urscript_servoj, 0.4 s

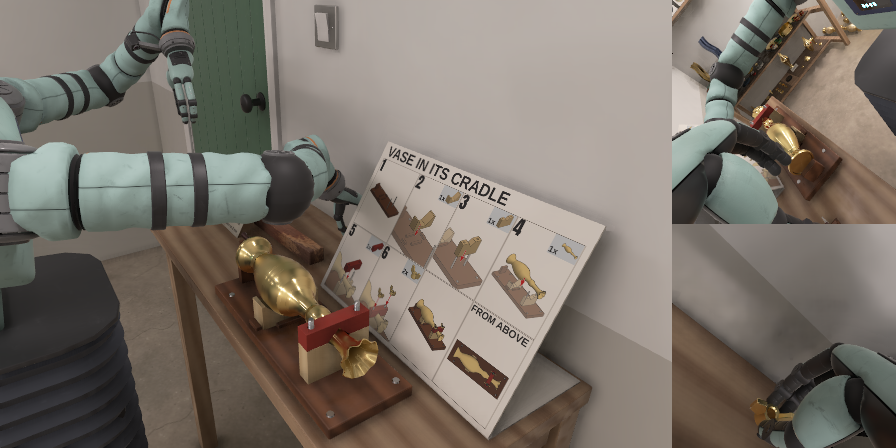R joints 88 35 -79 75 72 -82 103, 650 -78 63, 1 0 -100, 98 -18 1, 10, tips 13 27 104, 18 50 105, 3 50 105. L joints 76 61 -27 114 151 -109 12, 400 129 302, 0 0 -100, 13 99 0, 55, tips 13 -5 105, 18 -72 105, 3 -73 105. Torso joints 207. Base. Camera 124 -822 522, 49 75 -44, 84 -55 0
servoj([1.5321, 0.6089, -1.3866, 1.3170, 1.2582, -1.4231, 1.8005]) # right
rq_move(222) # right
set_thumb([0.013, 0.027, 0.104]) # right
set_index([0.018, 0.050, 0.105]) # right
set_middle([0.003, 0.050, 0.105]) # right
servoj([1.3248, 1.0627, -0.4707, 1.9826, 2.6364, -1.8945, 0.2055]) # left
rq_move(82) # left
set_thumb([0.013, -0.005, 0.105]) # left
set_index([0.018, -0.072, 0.105]) # left
set_middle([0.003, -0.073, 0.105]) # left
set_torso([0.207])
set_base([0.000, 0.000, 0.0000])

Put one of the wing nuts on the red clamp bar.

servoj([1.6130, 0.7581, -1.3827, 1.7105, 1.3930, -1.6119, 1.9829]) # right
rq_move(255) # right
set_thumb([0.013, 0.037, 0.101]) # right
set_index([0.018, 0.043, 0.103]) # right
set_middle([0.004, 0.046, 0.104]) # right
servoj([1.3244, 1.0607, -0.4722, 1.9821, 2.6340, -1.8944, 0.2056]) # left
set_thumb([0.013, -0.005, 0.104]) # left
set_middle([0.003, -0.072, 0.105]) # left
